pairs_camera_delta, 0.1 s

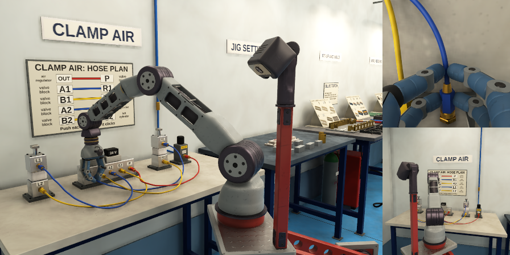R -423 219 1362, 4 99 12, -73 11 -67, 2, tips 19 -9 147, 18 9 147, -18 14 146, -18 -12 146. Base. Camera 474, -1 -99 -15

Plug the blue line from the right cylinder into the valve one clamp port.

position x=-1 y=-1 z=+2 rotation rx=+0.4 ry=+0.0 rz=+0.6 grip=-2 thumb thumb_x=-1 thumb_y=+35 thumb_z=-26 index index_x=+0 index_y=-49 index_z=-40 middle middle_x=+0 middle_y=-46 middle_z=-34 ring ring_x=+0 ring_y=+45 ring_z=-34 | base forward=+0 left=+0 turn_left=+0.0
